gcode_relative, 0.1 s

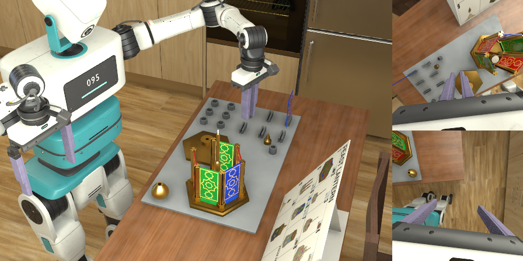R 274 -291 1167, 0 0 -100, 0 -100 0, 128. L 481 306 1076, -1 -1 -100, -15 -99 1, 16. Base. Camera 1096 -835 1997, -46 65 -61, 82 57 -1

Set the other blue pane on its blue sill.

T2 G91 G1 X1.3 Y13.6 Z0.1 A0.3 B-0.3 C-3.7 S20.9
